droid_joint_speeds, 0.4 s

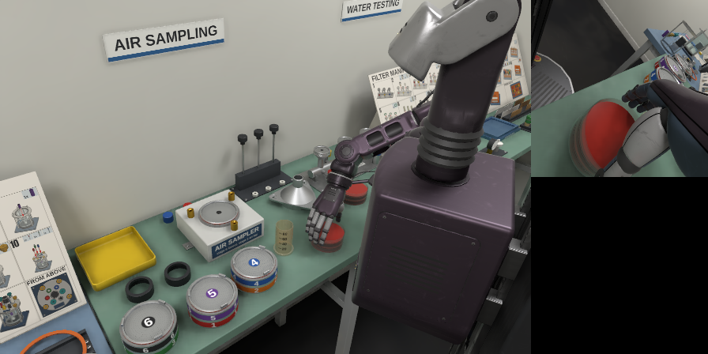R joints 89 96 -125 118 118 -46 -87, 263 -297 819, 0 3 -100, 9 100 3, 81, tips 12 -16 101, 18 94 102, 3 95 103, -11 95 99, -24 93 82. Torso joints 643. Base. Camera 47 478 1487, 39 -75 -54, -88 -47 1

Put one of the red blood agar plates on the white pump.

[0.00, 0.00, 0.00, 0.00, 0.00, 0.00, 0.00, 0.08, 0.000, 0.026, 0.009, 0.000, -0.026, 0.010, 0.000, -0.022, 0.006, 0.000, -0.032, 0.008, 0.000, -0.026, 0.017, 0.000, 0.000, 0.000, 0.000]
